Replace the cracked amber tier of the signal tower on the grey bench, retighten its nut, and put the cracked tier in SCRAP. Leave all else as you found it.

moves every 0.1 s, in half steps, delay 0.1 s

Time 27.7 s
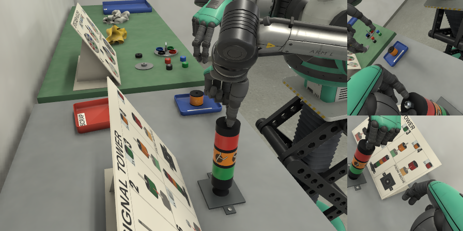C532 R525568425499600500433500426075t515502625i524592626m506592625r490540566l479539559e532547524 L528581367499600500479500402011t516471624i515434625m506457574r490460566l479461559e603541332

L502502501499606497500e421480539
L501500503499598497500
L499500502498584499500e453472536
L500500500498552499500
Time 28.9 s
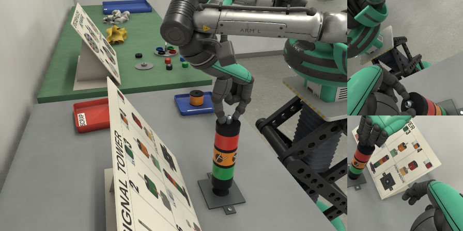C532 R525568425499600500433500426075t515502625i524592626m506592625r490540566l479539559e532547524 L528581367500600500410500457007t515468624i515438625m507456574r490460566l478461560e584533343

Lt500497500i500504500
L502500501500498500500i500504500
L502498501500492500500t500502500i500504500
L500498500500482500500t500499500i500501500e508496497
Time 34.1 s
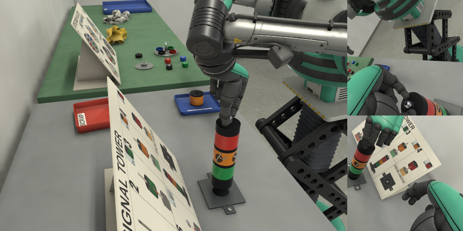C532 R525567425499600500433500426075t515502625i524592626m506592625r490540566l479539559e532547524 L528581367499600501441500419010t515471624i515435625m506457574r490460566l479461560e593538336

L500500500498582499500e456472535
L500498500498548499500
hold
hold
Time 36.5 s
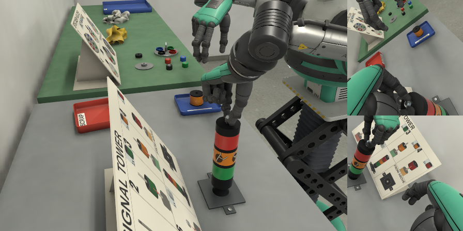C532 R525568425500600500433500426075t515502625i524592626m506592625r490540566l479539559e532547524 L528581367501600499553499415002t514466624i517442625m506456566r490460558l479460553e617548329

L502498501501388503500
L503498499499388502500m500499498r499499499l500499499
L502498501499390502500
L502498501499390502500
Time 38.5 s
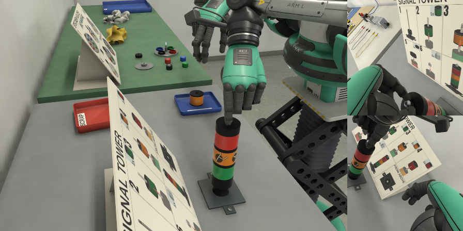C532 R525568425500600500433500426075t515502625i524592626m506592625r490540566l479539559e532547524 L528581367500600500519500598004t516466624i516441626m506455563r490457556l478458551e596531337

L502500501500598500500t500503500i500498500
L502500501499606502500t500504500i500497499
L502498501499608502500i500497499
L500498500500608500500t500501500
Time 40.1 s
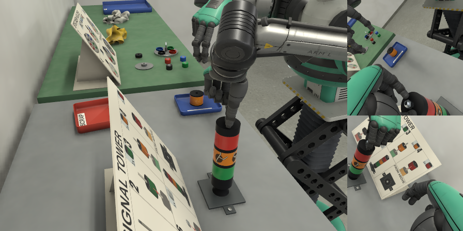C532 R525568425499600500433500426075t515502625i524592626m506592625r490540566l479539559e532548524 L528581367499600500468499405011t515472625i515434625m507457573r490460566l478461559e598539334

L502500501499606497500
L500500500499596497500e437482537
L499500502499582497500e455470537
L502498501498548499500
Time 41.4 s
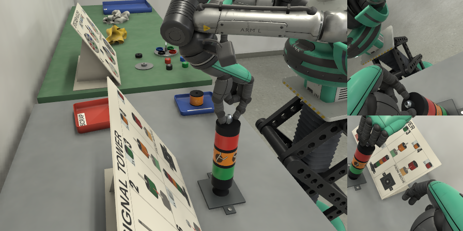C532 R525567425499600500433500426075t515502625i524592626m506592625r490540566l479539559e532548524 L528581367500600500410500456006t515468625i516437625m506457574r490460566l478461559e584533343

L500498500500498500500t500500499i500504500
L500498500500494500500i500504500
L502498501500486500500t500501500i500505500
L502500501500472500500t500498500i500502499
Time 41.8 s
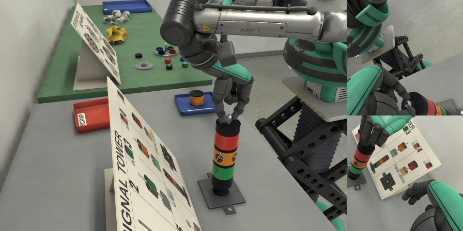C532 R525568425500600500433500426075t515502625i524592626m506592625r490540566l479539559e532548524 L528581367500600500411500454004t515467624i516440626m506457574r490460566l478461559e584533343

L500500500500446500500t501493499i501506498m500500499r500500499l501500499e527502484
L500500500500422500500t501488497i501509496m501500497r500500497l501500497
L501500498500402500500
L501498498502392501500t501488496i501511496m500500497r500500497
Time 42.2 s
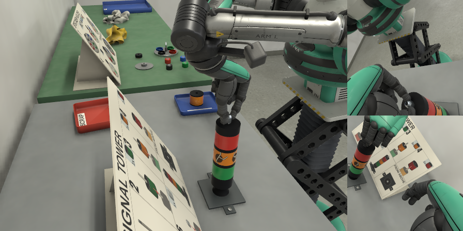C532 R525568425500600500433500426075t515502625i524592626m506592625r490540566l479539559e532548524 L528581367500600500435500424002t515466624i516442625m506457573r490460565l479461558e590534339

L503498499501388503500m500500497r500500497l500500498
L503498499501386503500t502489497m500500497l500500498
L500498500502386501500m500500497r500500497l500499498
L500498500502386501500
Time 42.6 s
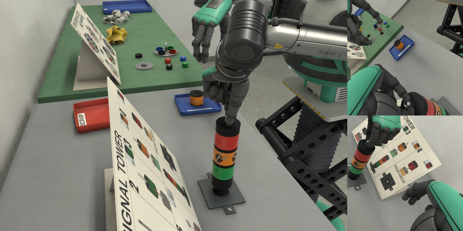C532 R525568425500600500433500426075t515502625i524592626m506592625r490540566l479539559e532548524 L528581367501600499523499403001t514465624i516442625m507456569r490460561l479460555e613546329

L502498501499386502500m500500497r500499497l500499498
L502498501499388502500
L502498501499390502500
L502498501499390502500m500500497r500499499l500499498
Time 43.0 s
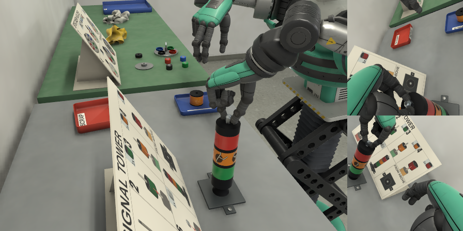C532 R525568425500600500433500426075t515502625i524592626m506592625r490540566l479539559e532548524 L528581367501600500583499444001t514465624i516442625m507456566r490460558l478459553e623554328

L502500501499388502500
L500500500499388502500
L500498500498386499500t503490497i502511497m500499499r499499499e440438506
L500498500498386499500
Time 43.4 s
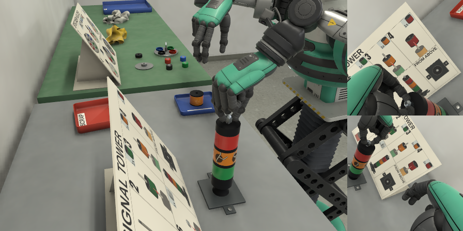C532 R525567425499600500433500426075t515502625i524592626m506592625r490540566l479539559e532548524 L528581367500600501594499535001t514465624i516442625m507456563r490459557l478458551e618549329

L500500500498386499500
L500500500498388499500e406416539
L500498500496396498500
L500498500496412498500
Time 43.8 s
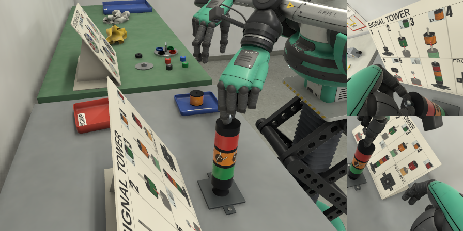C532 R525567425499600500433500426075t515502625i524592626m506592625r490540566l479539559e532547524 L528581367499600501537499593002t515465624i516442626m507455563r490458556l478458551e600533335

L500500500498446499500
L500500500499480497500
L502500501499496497500
hold
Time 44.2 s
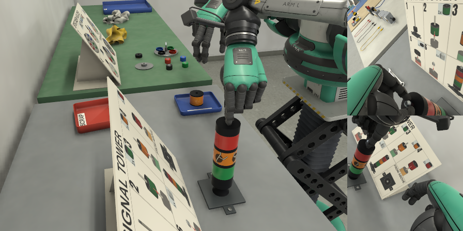C532 R525568425499600500433500426075t515502625i524592626m506592625r490540566l479539559e532548524 L528581367500600500504500600002t515465624i516442626m507455563r490458556l478458551e594530338

hold
Lt501492498i501509497r500499500
L500500500500506500500t500497499i500503499
L500500500500530500500t500501500i500499500r500501500e522504490
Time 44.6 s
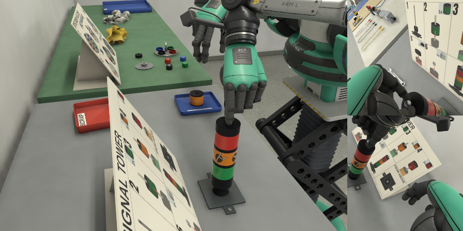C532 R525568425499600500433500426075t515502625i524592626m506592625r490540566l479539559e532548524 L528581367500600500504500600002t515465624i516442626m507455563r490458556l478458551e594530338

L500500500500558500500t500501500r500501500
L500500500500586500500t500502500i500498500
L500498500500604500500t500503500i500498500
L503498499500612500500t500505500i499495500m500500501r500500501l500500501
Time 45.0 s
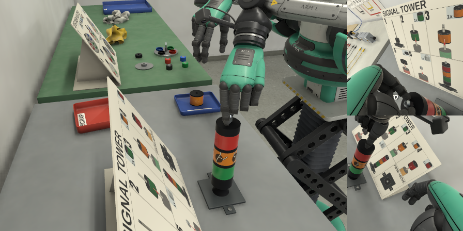C532 R525568425500600500433500426075t515502625i524592626m506592625r490540566l479539559e532548524 L528581367501600500543500590005t515467624i516439626m507455563r490459556l478458551e603535334

L503498499499614502500i499495499m500501505r500501504l500501504
L500500500499614502500t500502500i499497499m500501504l500501503
L500500500502614501500m500501507r500501507l501502505
L500498500502612501500l500501503
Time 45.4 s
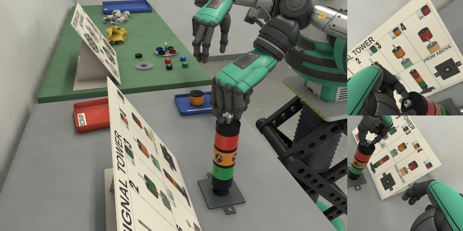C532 R526567425499600500433500426075t515502625i524592626m506592625r490540566l479539559e532548524 L528581367501600499596499526011t515471624i515435625m507456566r490459560l478459554e621551328

L500498500502610501500m499499504r500500504l500500503
L500500500502610501500m499499503r500500502l500500502
L500500500502612501500m500500502r500500502
Re499500502 L500498500503614499500m500500502e443452505
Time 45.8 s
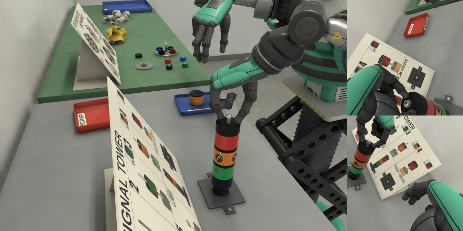C532 R525567425499600500433500426075t515502625i524592626m506592625r490540566l479539559e532548524 L528581367500600499584499446011t515471624i515434625m506456571r490460565l478460557e624554328

L500498500501614498500m500500502l501500501
L498496499500604500500
L499498502503588499500
L501498503503554499500l500501501e451472515
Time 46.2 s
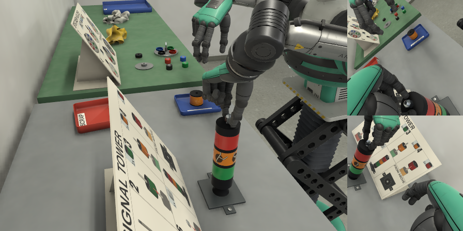C532 R525568425499600500433500426075t515502625i524592626m506592625r490540566l479539559e532547524 L528581367499600499517499401011t515471624i515434625m506456574r490460566l479460559e610544330

L501500503501520498500
L502498501
hold
hold
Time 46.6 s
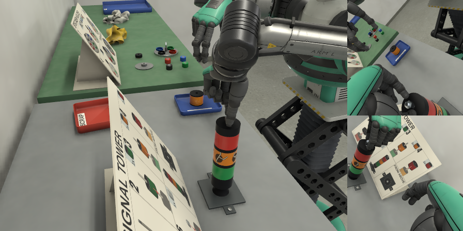C532 R525567425499600500433500426075t515502625i524592626m506592625r490540566l479539559e532547524 L528581368500600500492500400011t515471624i515434625m506456574r490460566l478461560e604540332

hold
L498500499
hold
L500500500
hold
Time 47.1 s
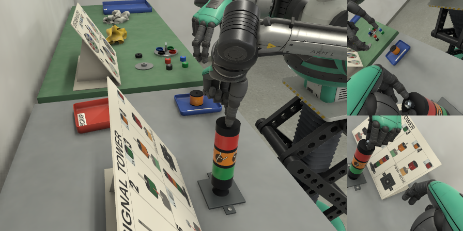C532 R525568425499600500433500426075t515502625i524592626m506592625r490540566l479539559e532547524 L528581367500600500493500400011t515471624i515434625m506456574r490460566l478461560e603540332

hold
L500500500t500498500i500501500
Lt500495500i500504500
hold
Lt500496500i500504500
Lt500496500i501504500
Lt500501500i501504500
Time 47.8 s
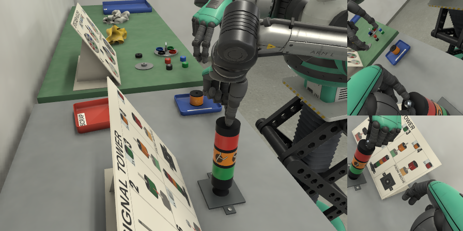C532 R525568425499600500433500426075t515502625i524592626m506592625r490540566l479539559e532547524 L528581367500600500493500400005t515467624i515438625m506456574r490460566l478461560e603540332

Li501504500
Lt500499500i500501500
Lt500494499i500504499r500500499
L501500498t501489497i501507497m500500497r500500497l501499498
Lt501487496i501510496
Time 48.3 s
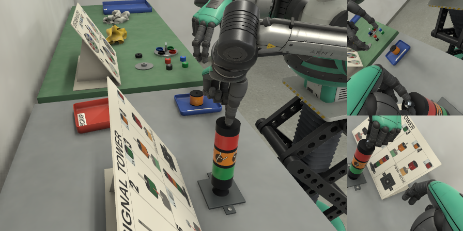C532 R525568425499600500433500426075t515502625i524592626m506592625r490540566l479539559e532547524 L528581367500600500493500400003t515466625i516441625m506456574r490460566l478461560e603540332

Lm500500497r500500497l501499497
L502500501500498500500i501511497m500500497r500500497l501500497
L502498501500484500500m500500497r500500497
L500498500500466500500m500500497r500500497l500500498
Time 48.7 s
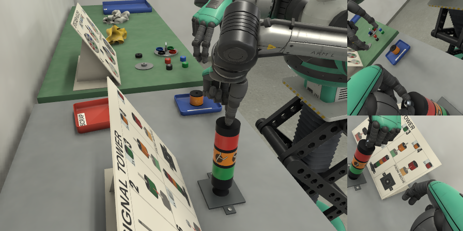C532 R525568425500600500433500426075t515502625i524592626m506592625r490540566l479539559e532547524 L528581367500600500495500400001t514465624i516442625m506456570r490460562l479460556e605541332

L500500500500444500500i502511496m500500497r500500497l500500498
L500500500500424500500
L500500500499410502500i502510496m500500497r500499497l500499498
L500498500499400502500
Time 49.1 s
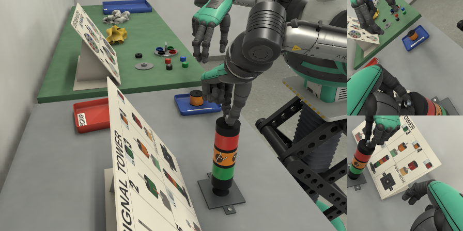C532 R525567425500600500433500426075t515502625i524592626m506592625r490540566l479539559e532547524 L528581367501600500533500406001t514465624i516442625m506456567r490460559l479460554e613546329

L501500498502394501500m500500497l500499498
L500500500502394501500
L500498500500394500500m500499498r500499499l500499499
L500498500500394500500
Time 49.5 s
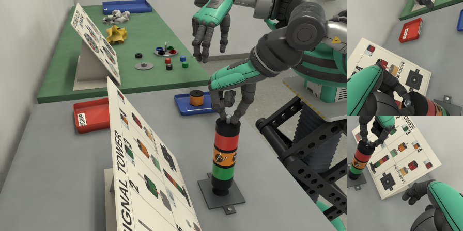C532 R525567425500600500433500426075t515502625i524592626m506592625r490540566l479539559e532548524 L528581367500600500590500456001t514465624i516442625m506456564r490459557l478459552e625555328

L500500500500394500500
L500500500500394500500t502489497r499499499e456456504
L500500500500394500500e441430509
L500500500498394499500
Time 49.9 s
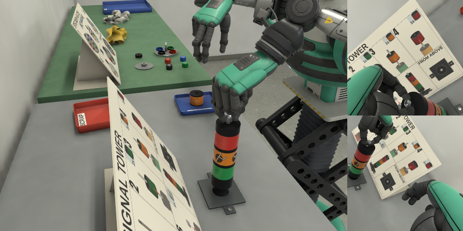C532 R525567425499600500433500426075t515502625i524592626m506592625r490540566l479539559e532547524 L528581367500600501591500542002t514465624i516442625m506455563r490458556l478458551e618547329

L500500500499394497500
L499500502499394497500
L500500500499404497500
L500500500499418497500e433458538
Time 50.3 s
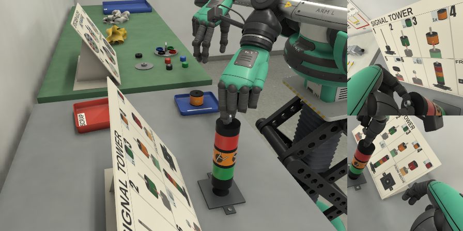C532 R525568425499600500433500426075t515502625i524592626m506592625r490540566l479539559e532547524 L528581367499600501534500594002t514465624i516442625m506455563r490458556l478458551e600533335

L500496500499448497500
L500492500
hold
hold
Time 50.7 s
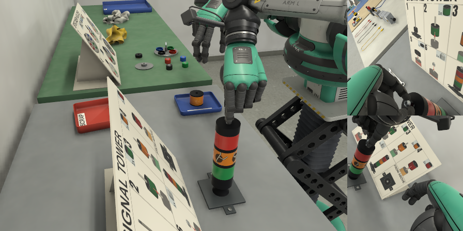C532 R525568425499600500433500426075t515502625i524592626m506592625r490540566l479539559e532547524 L528580367499600500504500600002t514465624i516442625m506455563r490458556l478458551e595529338

hold
hold
L502486501500510500500
R501500498 L502470496500522500500
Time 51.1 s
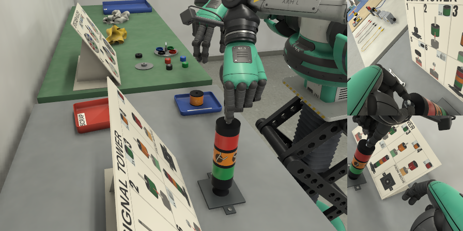C532 R525568425500600500433500426075t515502625i524592626m506592625r490540566l479539559e532547524 L528579367500600500507500600002t515465624i516442625m506455563r490458556l478458551e595529338

R502500486500498500500 L503454479500534500500
R503500469500496500500 L504448458500540500500
R503500444500492500500 L503462429500530500500
R503502425500488500500 L503484405500516500500e557538475
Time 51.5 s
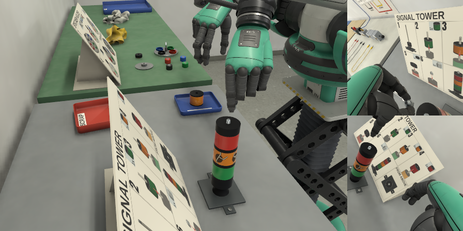C532 R526568421500600500434500425075t515502625i524592626m506592625r490540566l479539559e531547521 L528570361500600500530500595002t515465624i516442625m506455563r490458556l478458551e602532335

R503504411500486500500 L503494396500508500500
R502504404500486500500 L503494396499508502500
R503502401499486502500 L503494396497508501500
R505502401497484501500 L505494397498506499500t503489497r500499500
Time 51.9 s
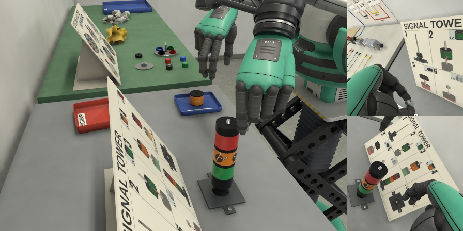C532 R526569398500600501444501417075t515502625i524592625m506592625r490540566l479539559e532545499 L529568335500600501538500592002t515465624i516442625m506455563r490458556l478458551e616543330

R505504401497484501500e521488420 L504494403500506500500
R504504403497484501500e529468421 L505496412499506502500
R504504409497486501500e535462428 L504496434497504501500
R504502418497488501500e538466430 L502498457497504501500
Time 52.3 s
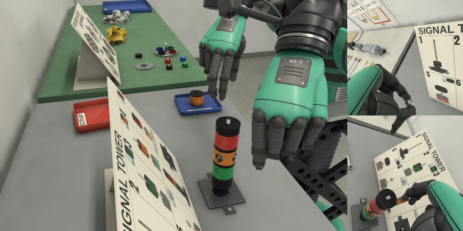C532 R527570379500600501453501412075t515502625i524592625m506592625r490540566l479539559e536542486 L530568318500600501542499591002t517465625i516442625m506455563r490457556l478458551e620548329

R503500440497492501500e535472446 L500498480e504504500
R500500461497494501500e525482465 Le500504500
R499498482e512492483 L499498502t500489496
hold
